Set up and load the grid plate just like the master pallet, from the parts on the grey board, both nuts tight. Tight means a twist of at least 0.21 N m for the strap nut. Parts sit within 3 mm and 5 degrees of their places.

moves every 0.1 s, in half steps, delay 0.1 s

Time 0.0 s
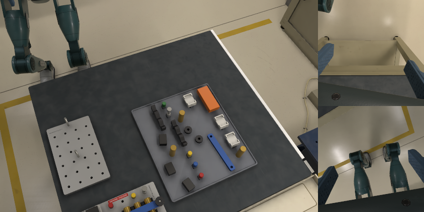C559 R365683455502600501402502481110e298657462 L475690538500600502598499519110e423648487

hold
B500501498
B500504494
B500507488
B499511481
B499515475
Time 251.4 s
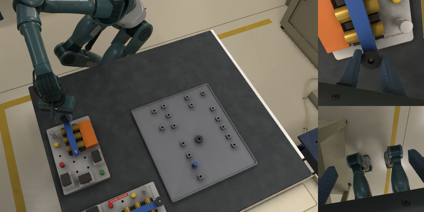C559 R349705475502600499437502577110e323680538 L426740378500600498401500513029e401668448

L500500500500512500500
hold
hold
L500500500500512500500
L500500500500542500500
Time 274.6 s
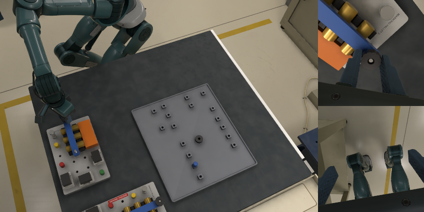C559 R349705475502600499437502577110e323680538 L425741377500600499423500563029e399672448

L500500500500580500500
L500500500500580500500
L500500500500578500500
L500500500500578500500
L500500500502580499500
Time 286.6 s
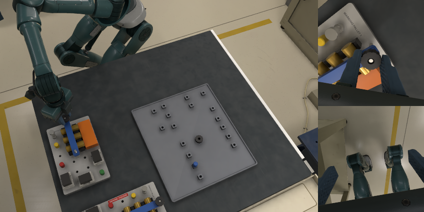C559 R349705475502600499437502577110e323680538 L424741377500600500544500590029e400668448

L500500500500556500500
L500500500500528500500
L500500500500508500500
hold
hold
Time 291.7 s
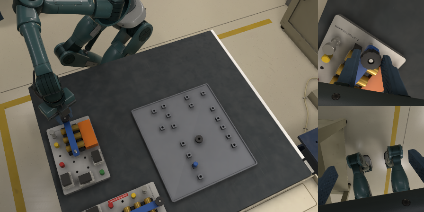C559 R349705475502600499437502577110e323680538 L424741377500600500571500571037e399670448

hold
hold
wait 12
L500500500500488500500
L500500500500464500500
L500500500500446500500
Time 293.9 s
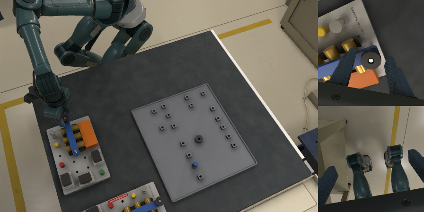C559 R349705475502600499437502577110e323680538 L424741377500600499514501599045e398673448

L500500500498438501500
L498500501498438501500
L500500500500440500500
L500500500500440500500
L500500500500438500500
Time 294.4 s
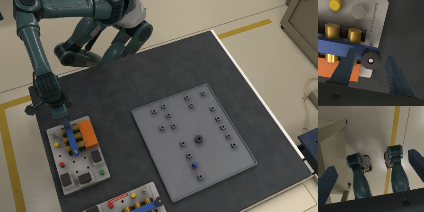C559 R349705475502600499437502577110e323680538 L425741377500600499458501591045e396677448

L500500500500438500500
L500500500498440501500
L500500500498440501500
L500500500500438500500
L500502500501438502500
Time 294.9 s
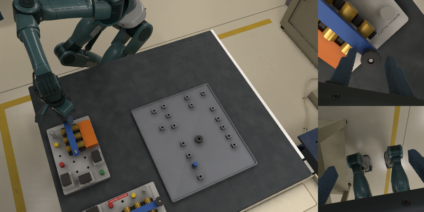C559 R349705475502600499437502577110e323680538 L425741378500600498415501552045e395680448

L502500499500440500500
L502500499500440500500
L500500500498438501500
L500500500498438501500
L498500501500440500500
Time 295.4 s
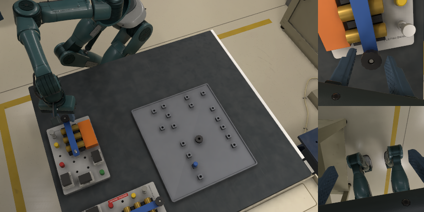C559 R349705475502600499437502577110e323680538 L426741378500600498400500496045e395682448

L498500501500440500500
L500500500500438500500
L500500500499438503500
L499500498499438503500
L500500500500450500500
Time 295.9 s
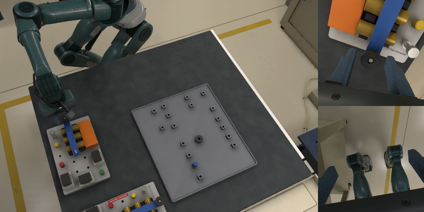C559 R349705475502600499437502577110e323680538 L425741379501600498418499442045e394685448

L502500499500476500500
L500500500500494500500
hold
hold
hold
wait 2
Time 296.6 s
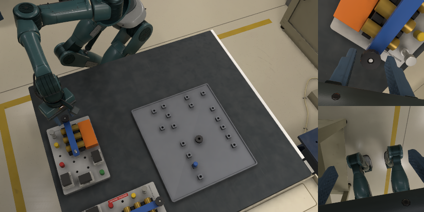C559 R349705475502600499437502577110e323680538 L425741379501600498429499429045e394686447

L501500502500500500497
hold
L500500500500500500497
hold
L502500499500500500497
hold
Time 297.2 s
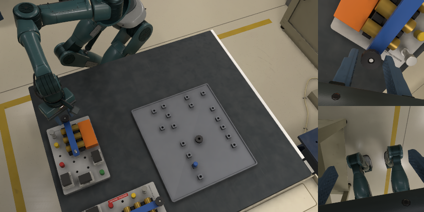C559 R349705475502600499437502577110e323680538 L425741379501600498429499429040e394686448

L500500500500500500497
hold
L500500500500500500497
hold
L500500500500500500497
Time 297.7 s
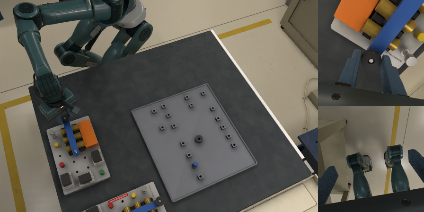C559 R349705475502600499437502577110e323680538 L425741379501600498429499429031e394686447

hold
L500500500500500500497
hold
L500500500500500500497
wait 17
L500500500500506500500
L500500500500518500500
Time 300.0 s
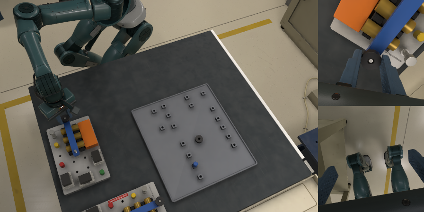C559 R349705475502600499437502577110e323680538 L425741379501600498429499430029e394686447

L500500500500528500500
L500500500500530500500
L500500500500530500500
L500500500502532499500
L500500500502532499500
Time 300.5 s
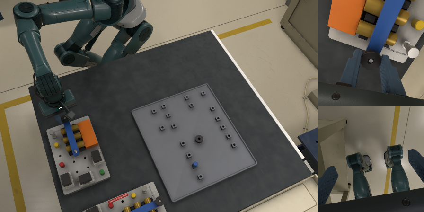C559 R349705475502600499437502577110e323680538 L426741379501600498413499450029e394685447

L500500500500530500500
L500500500499530498500
L500500500499530498500
L500500500500530500500
L500500500500530500500
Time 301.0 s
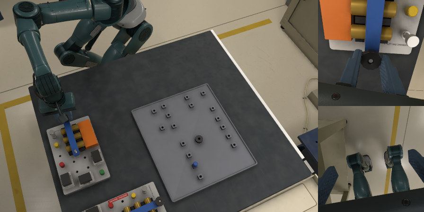C559 R349705475502600499437502577110e323680538 L426741378501600498403500477029e394684448

L500500500500530500500
L500500500500532500500
L500500500500532500500
L500500500502530499500
L500500500502530499500
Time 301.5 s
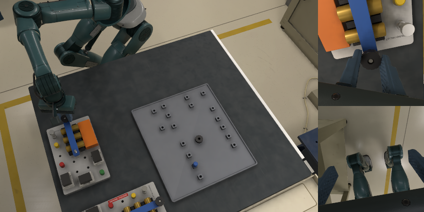C559 R349705475502600499437502577110e323680538 L426741378500600498400500507029e395683448

L500500500500530500500
L500500500500524500500
L500500500500512500500
hold
hold
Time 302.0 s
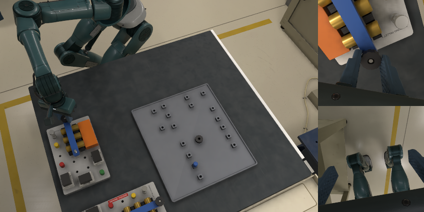C559 R349705475502600499437502577110e323680538 L426741378500600498403500526029e395683448

L500500500500514500500
L500500500499542498500
L500500500499564498497
L500500500500570500500
L500500500502570499500
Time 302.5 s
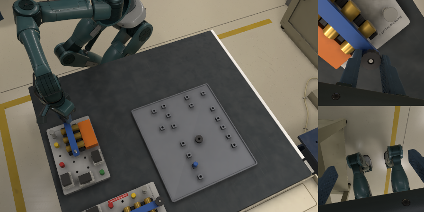C559 R349705475502600499437502577110e323680538 L425741377500600498418501557029e395682448

L500500500502572499500
L500500500500572500500
L500500500500572500500
L500500500502572499500
L500500500502572499500
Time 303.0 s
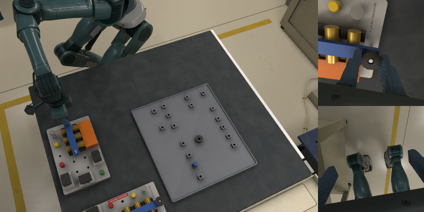C559 R349705475502600499437502577110e323680538 L425741377499600499472501596029e395680448

L500500500500572500500
L500500500500572500500
L500500500500572500500
L500500500500572500500
L500500500501570497500
